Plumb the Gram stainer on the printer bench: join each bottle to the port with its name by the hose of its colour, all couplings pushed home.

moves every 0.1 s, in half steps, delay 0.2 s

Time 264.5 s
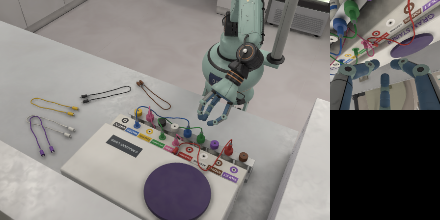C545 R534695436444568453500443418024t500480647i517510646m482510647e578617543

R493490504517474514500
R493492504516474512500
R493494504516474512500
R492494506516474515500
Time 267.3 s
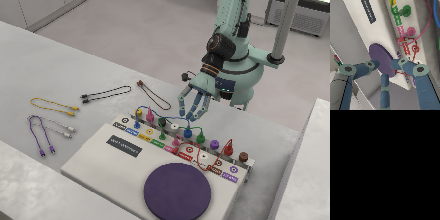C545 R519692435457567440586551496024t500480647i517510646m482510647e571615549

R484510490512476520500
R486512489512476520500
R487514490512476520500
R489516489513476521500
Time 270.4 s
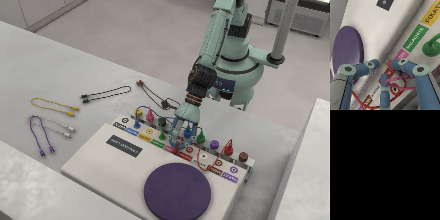C545 R510718427464572441537570562024t500480647i517510646m482510647e561629533

R500510500
R500510500
R500512500
R500512500
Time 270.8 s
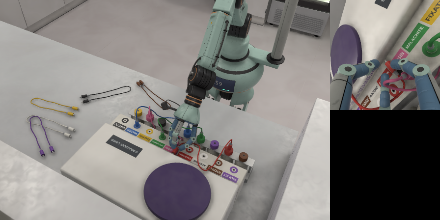C545 R510720427464572440537570562024t500480647i517510646m482510647e561630532

R499510499
R499510499
R499508501
R499506501
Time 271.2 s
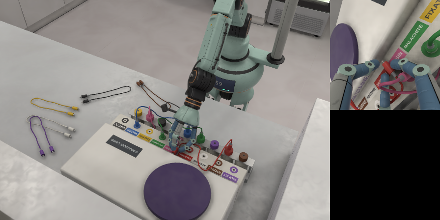C545 R509723426464572440537569562024t500480647i517510646m482510647e560631531

R500504500
hold
hold
hold
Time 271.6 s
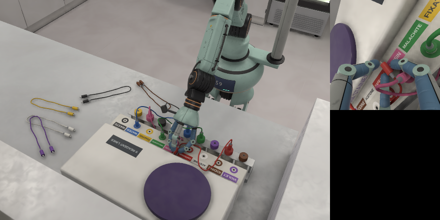C545 R509724427464572440537570562024t500480647i517510646m483510646e560631531

Ri500500501
R500502500
R500504500
hold
hold
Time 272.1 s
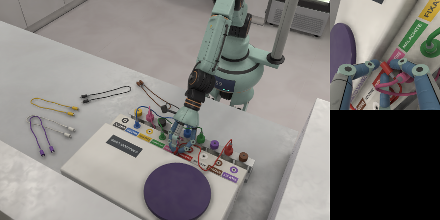C545 R509724427464572440537570562023t500480647i517509647m483509646e560631531

Ri494498501m506498501
hold
hold
Ri499501501m501501501
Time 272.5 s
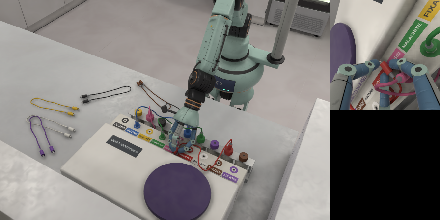C545 R510724427464572440537570562020t500480647i515507647m485508647e560631531

Ri500503501m500503501
hold
Rm499503501
Ri501503501
Ri502504501m498504501
hold
Ri503504502m497504502
hold
Rt500507500i491497498m507497499
Ri487494493m513494493
hold
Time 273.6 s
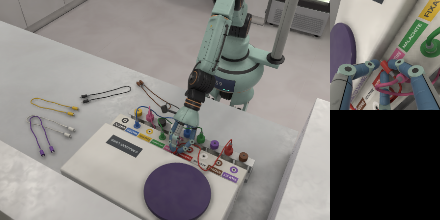C545 R509724427464572440536570562019t500480647i514507649m486507648e560631531

Ri489497494m511497494
Ri490501496m510500496
hold
R500500500m509500496
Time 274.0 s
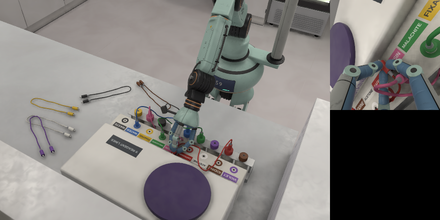C545 R509724427464572440537569562010t500486647i512503647m488504647e560631531

Ri490499496
hold
hold
R500496500
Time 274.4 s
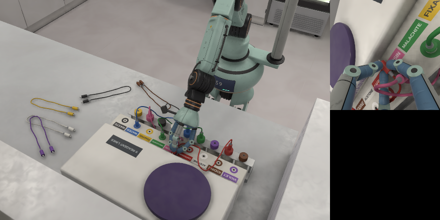C545 R509724427464572440537570562010t500487647i512504647m487505647e560631531

R500488500
R500478500
R500468500
R501456499
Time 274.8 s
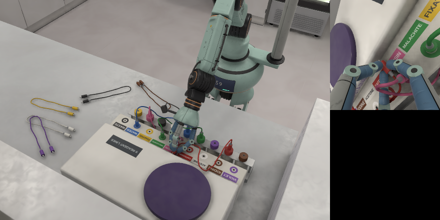C545 R509723427464572440537570562010t500487647i512504647m487505647e560631531

R503450500
R503450500497500500500
R503452500493502499500
R510440498489508495500
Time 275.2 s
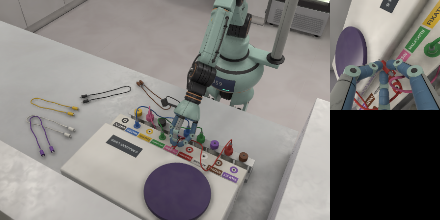C545 R510714426464572440537570562010t500487647i512504647m487505647e562628534

R516430498484514490500
R517436497483520486500
R514452497484524482500
R513468496484524479500
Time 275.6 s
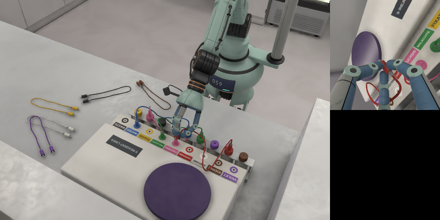C545 R512701426463568437543573554010t500487647i512504647m488505647e565623539

R513474496486522478500
R516478498487522479500
R516482498487524479500
R514486497487524479500
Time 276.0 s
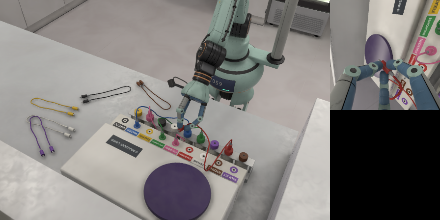C545 R515693425462566435562570536010t500487647i512504647m488505647e567620542

R513488498487524479500
R511490500488524480500
R511492500488524480500
R510494498487524479500
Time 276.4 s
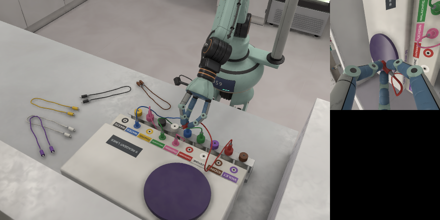C545 R518689425461566436577561516010t500487647i512504647m488505647e569619543

R510496498488524478500
R510496501488524480500
R510498501488524480500
R510500501488524480500
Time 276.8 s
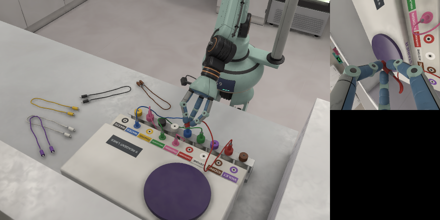C545 R520688425460566437587548495010t500487647i512504647m488505647e570619543

R510500501487526479500
R510500501487526479500
R508500500488524480500
R507502498488524480500
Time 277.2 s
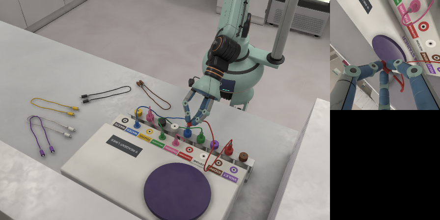C545 R522687425458567438591533474010t500487647i512504647m488505647e571618543

R507504498488526480500
R506504500487526482500
R507502501487526482500
R507504501487526482500
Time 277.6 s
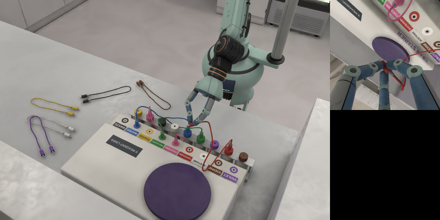C545 R524688425457568441587516454010t500487647i512504647m488505647e572619542

R504506501488526483500
R503506500488526483500
R501504501486526483500
R503506503486526483500
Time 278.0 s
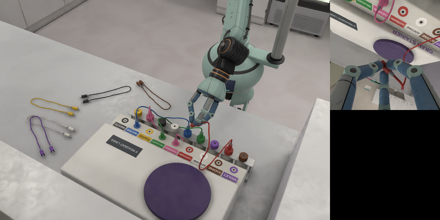C545 R525689426454568443578500437010t500487647i512504647m488505647e573619542

R503506503486526483500
R504508501486526483500
R504510501486526483500
R503510503487528485500
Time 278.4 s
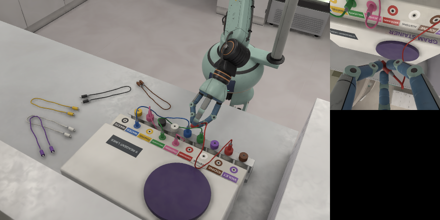C545 R525690426452568445562483424010t500487647i512504647m488505647e573619541

R501510501487528485500
R500512500484526485500
R500514503484528485500
R500514503486528486500
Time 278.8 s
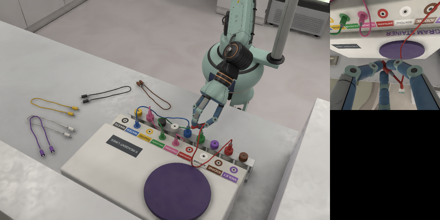C545 R526692426449569448543468415010t500487647i512504647m488505647e574620539

R500514503486526486500
R500514503486526486500
R500514503484528488500
R499514501484528488500
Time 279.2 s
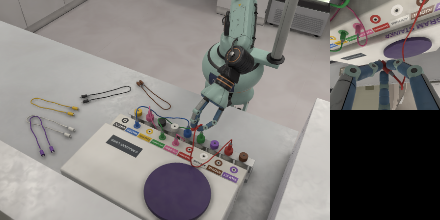C545 R526695427446569451520454413010t500487647i512504647m488505647e574621538

R499516501484528488500
R499516501483528489500
R499516501483526489500
R497518503483526489500
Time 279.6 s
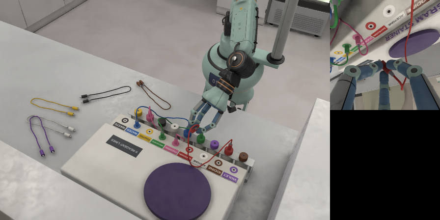C545 R526699428443569455496443418010t500487647i512504647m488505647e575623536

R499518501483528489500
R500518503483528489500
R500516503484524490500
R499510501490514493500
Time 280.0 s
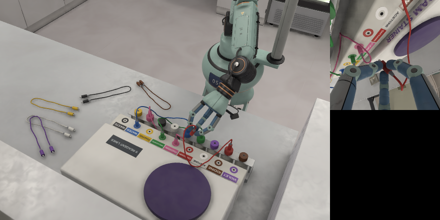C545 R525702428440568458475434429010t500487647i512504647m488505647e575625533

R500504500496506499500
R500500500
hold
R500500500
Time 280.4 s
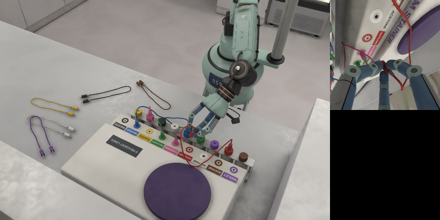C545 R525705429438567460464430439010t500487647i512504647m488505647e575626532

R500504500497504497500
R500512500491512494500
R500522500486520495500
R499530501482524493500
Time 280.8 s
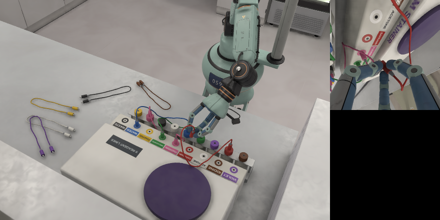C545 R525705429438567460462430440010t500487647i512504647m488505647e575626532

R499534501482526493500
R497536500482526493500
R499538501484520493500
R500538503489514495500
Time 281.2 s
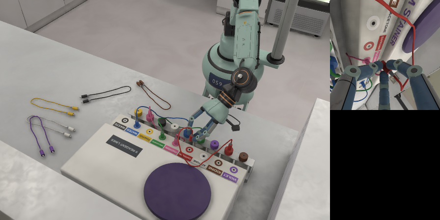C545 R525711429435566463450425456010t500487647i512504647m488505647e576629528

R499526501494508497500
R500518500497504500500
R500508500
hold
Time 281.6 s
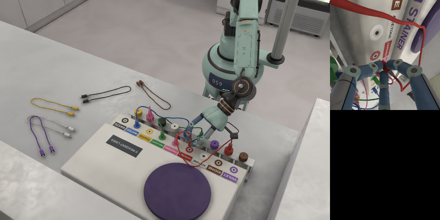C545 R524718429433565465442424469010t500487647i512504647m488505647e575632525

hold
R500502500
R501504499
R501504499
R500504500
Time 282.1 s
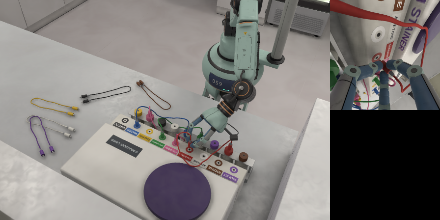C545 R524720429432565465443424470010t500487647i512504647m488505647e575633524

R500504500
R500504500
R500504500
R500504500
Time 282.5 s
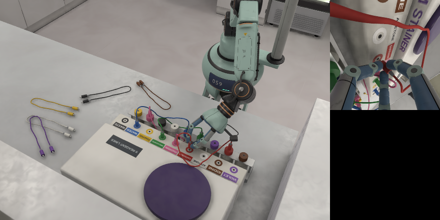C545 R524721429432565465443424470010t500487647i512504647m488505647e575634524

R500504500
R500504500
R500506500
R500506500
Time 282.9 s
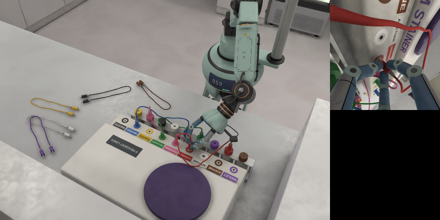C545 R524721429432565465443424470010t500487647i512504647m488505647e575634524

R500506500
R500506500
R500508500
R500508500
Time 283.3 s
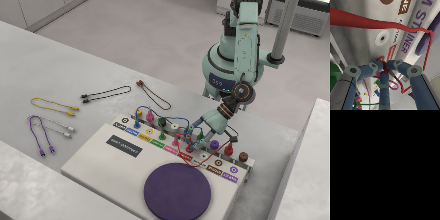C545 R525722429432565465443424470011t500487647i512505647m488506647e575634523

R500500500
hold
hold
hold
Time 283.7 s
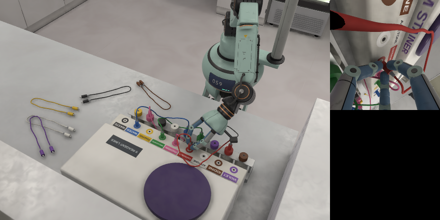C545 R525722429432565465443424470011t500487647i512505647m487506647e575634523

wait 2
Ri506504500m495503500
Ri506503499m494504499
Ri506503499
Ri505503500m496502500
Ri501502501m500501501
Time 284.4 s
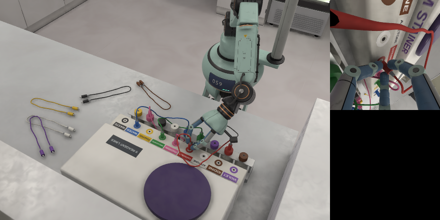C545 R525722429432565465443424470015t500487647i515507647m485507646e575634523

Ri499501501
hold
hold
Rm501500500
hold
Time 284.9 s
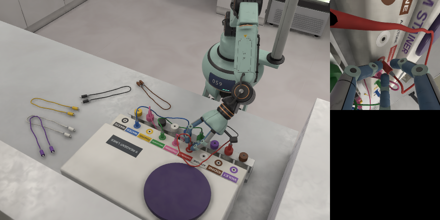C545 R525722429432565465443424470019t500487647i517509647m483510647e575634523

hold
R497494500504500493500t500493500i500501499m499500500
R496488499510500484500
R496484496511500480500
R497486497510500481500t500498500
R499492499507500487500
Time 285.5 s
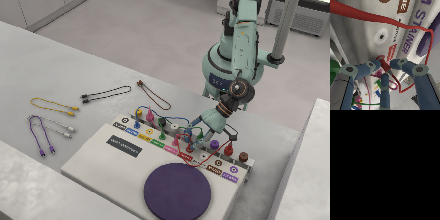C545 R524721429437571468437430467023t500481647i517510646m483510647e574634524

hold
R500500500
hold
Ri494497501m506497501
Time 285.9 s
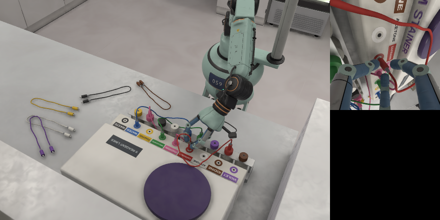C545 R524719429443577471432436464024t500480647i517510646m482510647e573634524

Ri491495498m510495497
Ri490494497m510494496
Ri489493495m512493494
Ri489494494m511494494
Ri488494493m512495494
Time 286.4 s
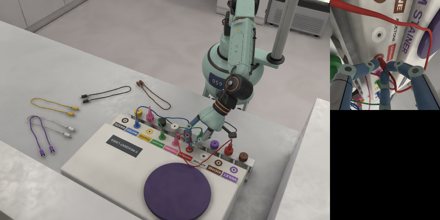C545 R524719429443577471432436464013t500480647i510505645m490505645e573634524

Ri488496493m511497494
hold
hold
hold
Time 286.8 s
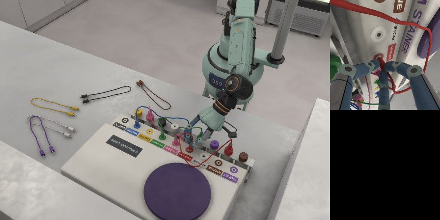C545 R524719429443577471432436464010t500480647i509503644m491503644e573634524

R499502499
R497502497
R497504497
R497506497
R497510500
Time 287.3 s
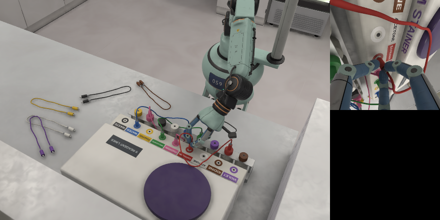C545 R524719428443577471432436464010t500480647i509502644m491502644e573634524

R497512500
R497514500
R499516499
R499516499
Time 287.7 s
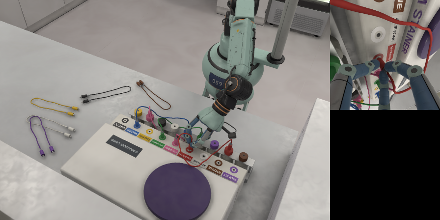C545 R524720428443577471432436464010t500480647i509503644m491503644e573634524

R499518499i491496495
R497518500m509496495
R497518500
R499516499
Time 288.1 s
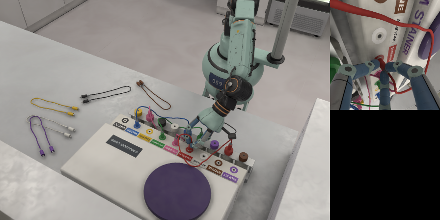C545 R524721428443576470432436464011t500480647i509504644m491505644e573635524

R500518500
hold
hold
hold
